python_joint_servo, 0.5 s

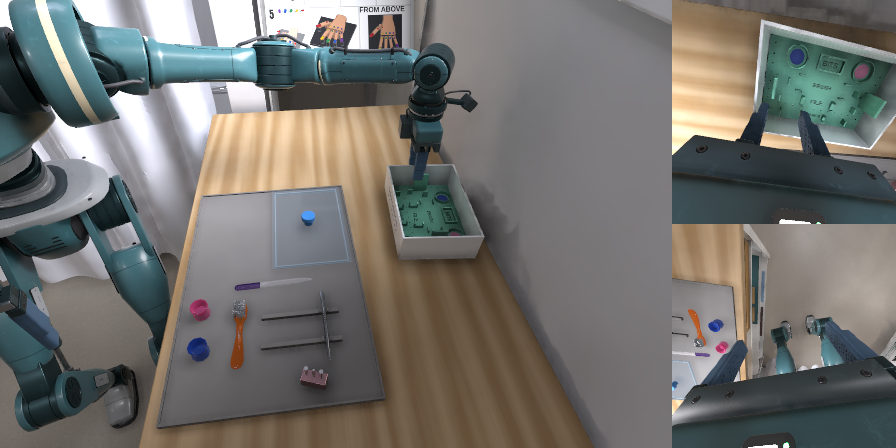R joints 88 5 -78 89 -92 102 -96, 413 54 177, 0 0 -100, 0 -100 0, 110. L joints -18 76 38 57 68 -98 22, 260 747 94, 1 1 -100, 89 -46 0, 42. Torso joints 353. Base. Camera 737 307 565, -62 33 -72, 46 89 1
right.servo_j([1.539, 0.084, -1.356, 1.551, -1.607, 1.783, -1.682])
right.gripper.move(0.110)
left.servo_j([-0.308, 1.332, 0.658, 0.991, 1.186, -1.703, 0.375])
left.gripper.move(0.042)
torso.move(0.353)
base.move(0.000, 0.000, 0.000)

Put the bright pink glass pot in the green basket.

right.servo_j([1.538, 0.084, -1.356, 1.552, -1.608, 1.782, -1.682])
left.servo_j([-0.472, 1.124, 0.878, 1.530, 1.117, -1.826, 0.612])
